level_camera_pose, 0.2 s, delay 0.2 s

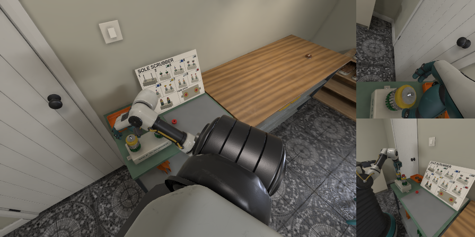R -216 567 341, 0 100 0, -100 0 -2, 66, tips 15 6 124, 24 88 126, 6 87 125, -10 40 64, -21 39 59. Base. Head -57 52. Camera 750, 0 79 61, 100 0 0
R446642335500600500400500498066t500500500i500500500m500500500r500500500l500500500 B500500500 E500500

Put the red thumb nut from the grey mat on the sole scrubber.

R450637349500600500401500486051t500509500i500494500m500492500r500500502 E501500
